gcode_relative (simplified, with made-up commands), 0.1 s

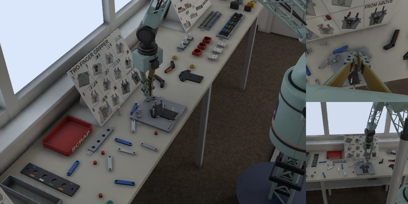R 718 202 866, 0 0 -100, -35 -94 0, 6. Base. Camera -1 1554 2105, 35 -68 -65, -89 -46 0

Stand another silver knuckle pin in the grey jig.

G91 G1 X0.0 Y0.0 Z0.0 A0.0 B0.0 C0.0 S18.4
